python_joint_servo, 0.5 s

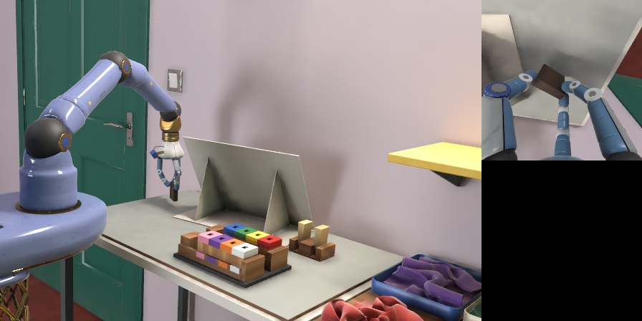R joints -23 53 -9 71 6 55 -57, 618 173 91, 3 -3 -100, 33 95 -2, 35, tips 0 -52 148, 9 3 148, -11 11 149. Torso joints 575. Base. Camera -636 -1270 574, 73 65 -20, 67 -74 6
arm.servo_j([-0.402, 0.926, -0.152, 1.237, 0.106, 0.967, -0.988])
arm.gripper.move(0.035)
arm.move_thumb(0.000, -0.052, 0.148)
arm.move_index(0.009, 0.003, 0.148)
arm.move_middle(-0.011, 0.011, 0.149)
torso.move(0.575)
base.move(0.000, 0.000, 0.000)

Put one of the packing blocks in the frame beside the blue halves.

arm.servo_j([-0.534, 0.653, -0.181, 1.651, 0.106, 0.832, -0.800])
arm.gripper.move(0.021)
arm.move_thumb(0.000, -0.043, 0.147)
arm.move_index(0.008, 0.006, 0.148)
arm.move_middle(-0.005, 0.002, 0.145)
